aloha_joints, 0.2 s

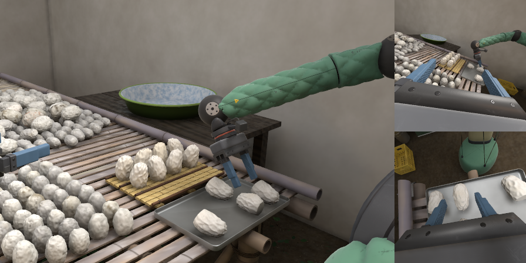R joints 99 20 -115 84 -56 97 -142, 743 -41 96, -56 -19 -81, -33 94 0, 67. L joints 5 48 26 112 116 -65 136, 669 518 304, 58 -81 -7, -81 -58 1, 110. Torso joints 580. Camera -47 557 561, 83 -46 -32, -48 -88 4
[0.088, 0.837, 0.452, 1.951, 2.022, -1.141, 2.373, 1.00, 1.723, 0.348, -2.008, 1.469, -0.980, 1.686, -2.474, 0.60, 0.580]

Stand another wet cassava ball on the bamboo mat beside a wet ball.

[0.088, 0.837, 0.452, 1.951, 2.022, -1.141, 2.373, 1.00, 1.710, 0.346, -2.013, 1.471, -0.990, 1.685, -2.477, 0.60, 0.580]
